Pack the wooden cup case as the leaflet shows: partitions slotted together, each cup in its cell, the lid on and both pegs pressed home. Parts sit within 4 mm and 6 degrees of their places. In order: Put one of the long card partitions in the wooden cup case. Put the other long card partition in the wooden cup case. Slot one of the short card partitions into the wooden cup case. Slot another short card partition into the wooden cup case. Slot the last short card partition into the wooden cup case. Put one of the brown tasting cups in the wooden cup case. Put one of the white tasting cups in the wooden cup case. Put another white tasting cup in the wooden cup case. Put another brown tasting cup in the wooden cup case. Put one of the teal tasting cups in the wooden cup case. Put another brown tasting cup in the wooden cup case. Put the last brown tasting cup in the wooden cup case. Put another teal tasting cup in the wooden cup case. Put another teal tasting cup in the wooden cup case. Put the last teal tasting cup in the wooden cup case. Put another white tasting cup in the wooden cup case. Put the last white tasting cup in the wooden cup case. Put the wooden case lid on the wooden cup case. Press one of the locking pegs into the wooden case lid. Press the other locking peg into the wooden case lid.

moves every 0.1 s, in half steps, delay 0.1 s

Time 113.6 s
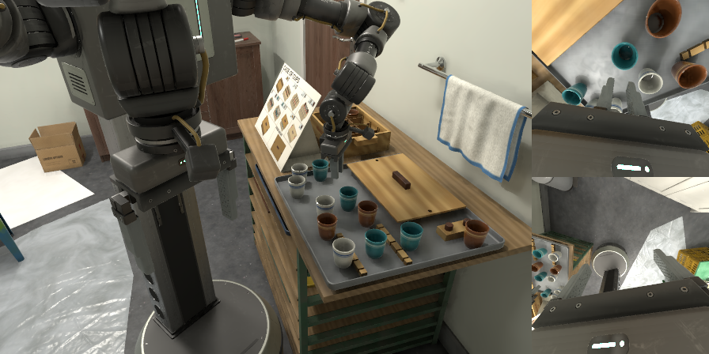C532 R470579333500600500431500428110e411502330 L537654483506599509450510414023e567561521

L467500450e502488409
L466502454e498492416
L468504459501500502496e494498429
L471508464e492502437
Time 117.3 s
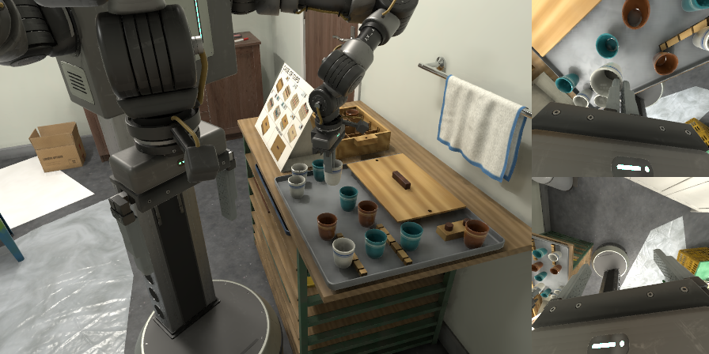C532 R470579333500600500431500428110e411501330 L532645477505599509450510414005e571547505

L553498576
L551496580
L553498580
L556500579
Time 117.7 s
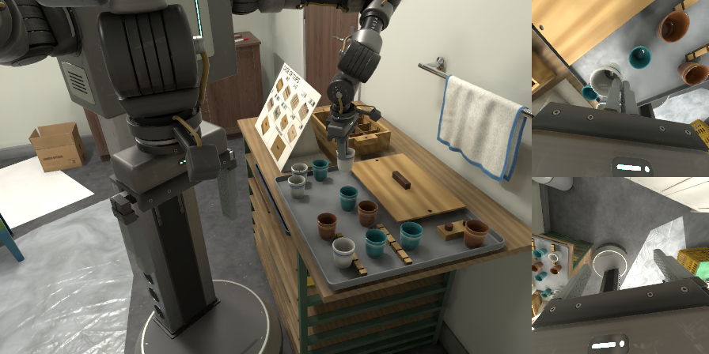C532 R470579333500600500431500428110e411502330 L544644494505599509450510414005e569543532

L556502577
L553502574
L551502574
L553500576
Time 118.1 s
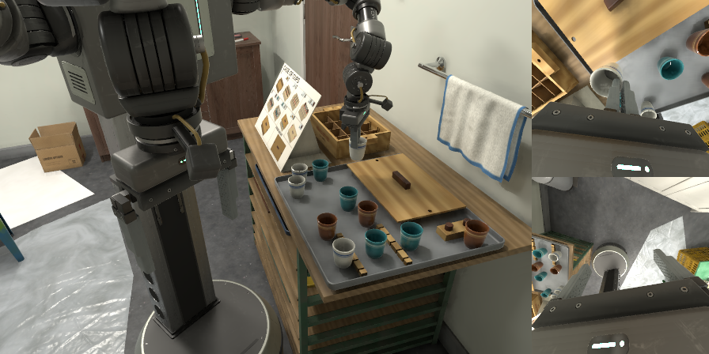C532 R470579333500600500431500428110e411502330 L556645511505599509450510414005e561540554

L549500579
L543500580
L536498582
L531496586
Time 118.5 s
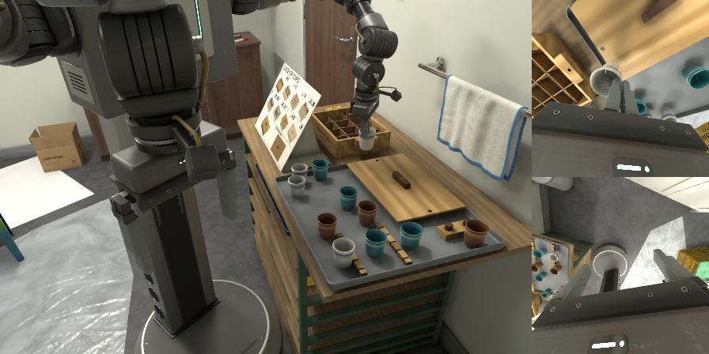C532 R470579333500600500431500428110e411502330 L567645530505599509450510414005e550536571

L524496588
L517496591
L512498593e451494546
L510500595e451496544
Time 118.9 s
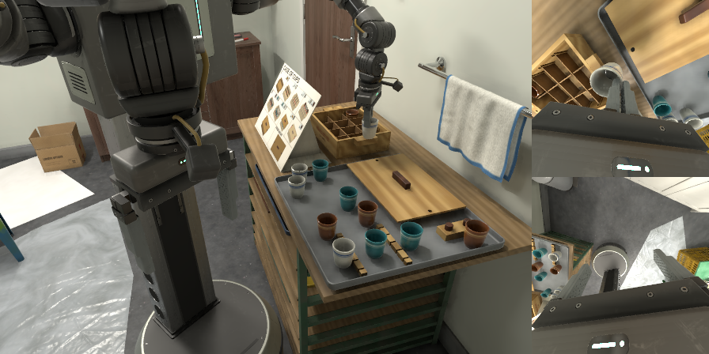C532 R470579333500600500431500428110e411502330 L572645547505599509450510414005e543534579

L509500590
L508498586
L505498583
L503498582
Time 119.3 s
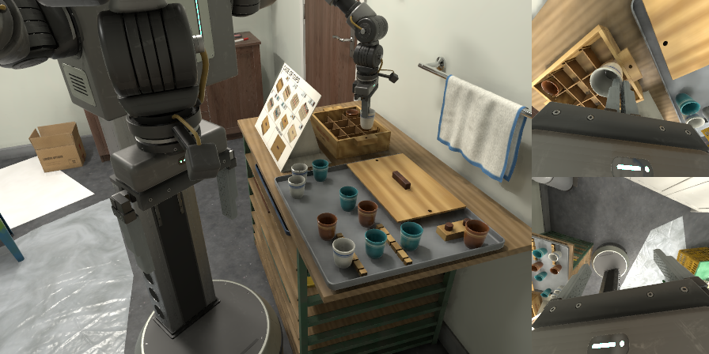C532 R470579333500600500431500427110e411502330 L574645569505599509450510414005e533532588

Re501500498 L504498576e474498517
L503498576
L502500571
L500500569
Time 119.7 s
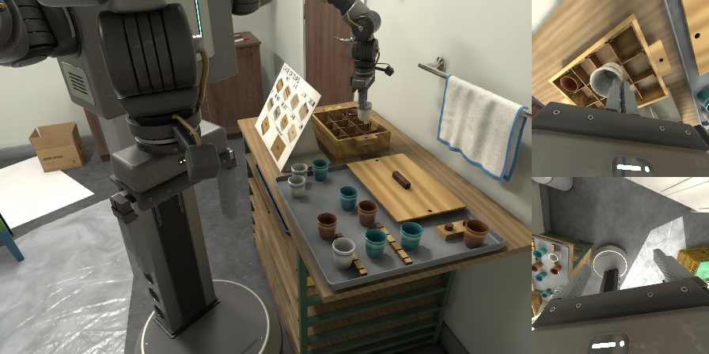C532 R470579333500600500431500428110e411502330 L575644586505599509450510414005e528532591

L503500561
L504500557
L504508551
L501520544
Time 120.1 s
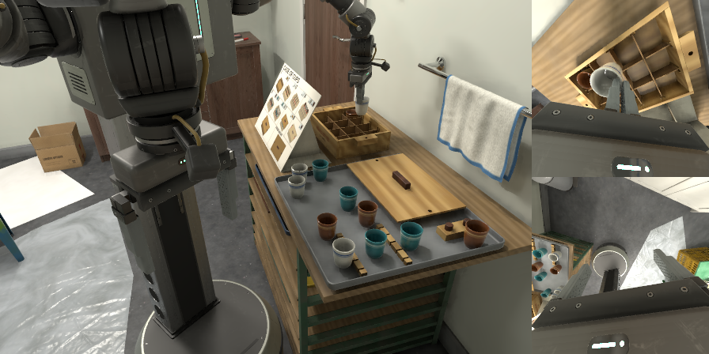C532 R470579333500600500431500428110e411502330 L575645598505599509450510414005e528531591

L501532525
L500540508
L500540500e535510473
L500536500e538508470
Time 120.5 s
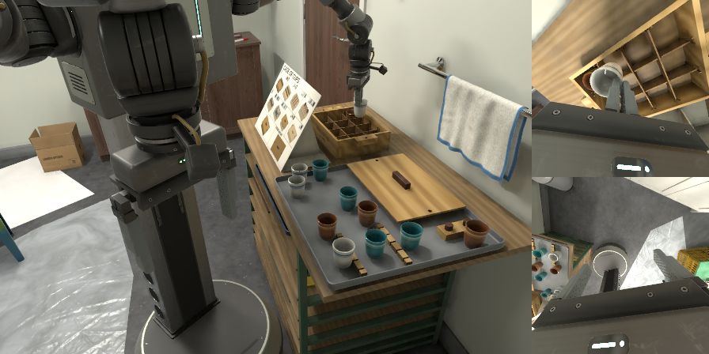C532 R470579333500600500431500428110e411502330 L576651604505599509450510414005e533534588

L500532500e536512469
L500530500e531516472
L500528500e529516473
L500526500e524518476
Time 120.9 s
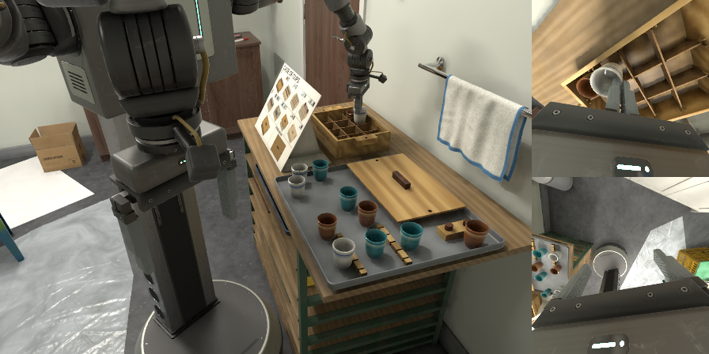C532 R470579333500600500431500428110e411502330 L576660604505599509450510414005e542538580

L500520500
L498516499
L498514499
L500512500
